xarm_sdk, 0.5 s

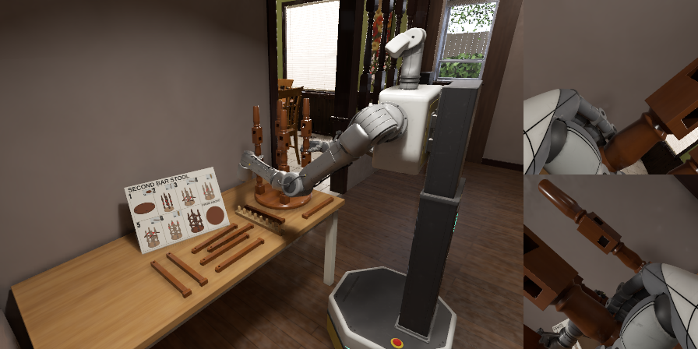R 570 -192 884, 15 99 -6, 99 -15 0, 28, tips 15 27 134, 25 71 135, 7 71 135, -11 74 131. L 780 -36 861, -12 -99 -6, -99 12 -2, 27, tips 15 -26 134, 25 -69 135, 7 -70 135, -11 -73 131. Base. Camera -198 1210 1411, 56 -73 -39, -80 -60 -4
right.set_servo_cartesian([570.1, -192.3, 883.9, 179.4, -86.7, 81.7])
right.set_gripper_position(227)
right.move_thumb(14.7, 27.0, 133.6)
right.move_index(24.6, 71.1, 134.9)
right.move_middle(6.9, 70.7, 134.5)
right.move_ring(-11.2, 73.8, 131.2)
left.set_servo_cartesian([779.5, -35.6, 860.6, -164.1, -86.3, -112.9])
left.set_gripper_position(219)
left.move_thumb(14.6, -26.5, 133.9)
left.move_index(25.5, -69.0, 134.7)
left.move_middle(6.7, -69.7, 134.7)
left.move_ring(-11.1, -73.1, 130.8)
base.move(0.0, 0.0, 0.0)

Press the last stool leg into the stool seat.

right.set_servo_cartesian([570.9, -192.3, 884.5, 172.7, -86.0, 88.6])
right.set_gripper_position(106)
right.move_thumb(14.8, 55.1, 124.6)
right.move_index(23.2, 55.4, 130.1)
right.move_middle(6.0, 65.7, 132.5)
right.move_ring(-11.1, 69.8, 130.2)
left.set_servo_cartesian([779.9, -35.3, 859.2, -163.7, -86.3, -113.3])
left.set_gripper_position(97)
left.move_thumb(11.6, -55.3, 124.7)
left.move_index(22.9, -54.6, 130.0)
left.move_middle(6.1, -63.2, 132.2)
left.move_ring(-11.0, -68.7, 129.8)
base.move(0.0, -0.2, 0.0)
